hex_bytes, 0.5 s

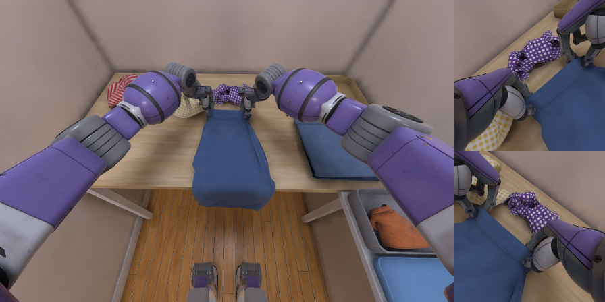R 75 484 493, -10 98 -15, -17 13 98, 1, tips 16 38 124, 24 55 125, 6 54 125, -10 43 56. L -74 484 502, 8 98 -16, -30 -13 -94, 0, tips 16 -41 123, 24 -54 126, 6 -52 124, -10 -43 56. Base. Head 0 57. Camera 1314, 0 84 54, 100 0 0

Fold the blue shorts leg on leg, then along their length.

804808800800800800A0B7E166F85681592F82E80A91D8328017E486D8037F87FF800800800A1F7EA99D8518176BA8248036DB83180181C864800800800800800
